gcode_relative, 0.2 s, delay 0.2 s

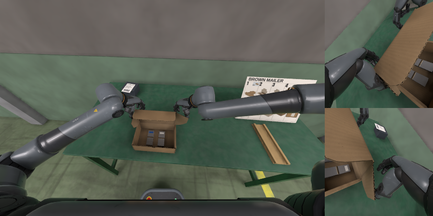R 516 -112 162, -8 -5 -100, 85 53 -10, 64, tips 16 7 124, 27 87 124, 6 87 124, -13 40 66. L 511 141 184, -7 -1 -100, -86 51 5, 63, tips 17 -7 124, 27 -86 125, 6 -87 124, -16 -87 121. Base. Head 0 49. Camera 129 0 663, 66 0 -75, 0 -100 0

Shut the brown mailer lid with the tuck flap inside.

T1 G91 G1 X-5.2 Y3.1 Z-0.1 A0.5 B-0.4 C-0.5 S64.4
